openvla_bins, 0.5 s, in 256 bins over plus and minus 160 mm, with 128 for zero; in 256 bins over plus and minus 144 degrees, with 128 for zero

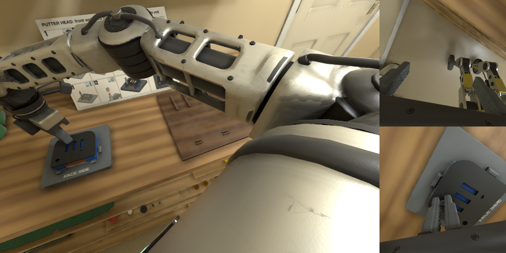R -370 35 459, 0 63 78, 91 32 -26, 8. L -434 222 89, 0 63 78, 77 -50 40, 110. Base. Head -44 51. Camera 433, 0 -63 -78

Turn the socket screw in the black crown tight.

128 128 128 128 142 146 51 128 128 128 128 128 128 255 128 128 128 128 128
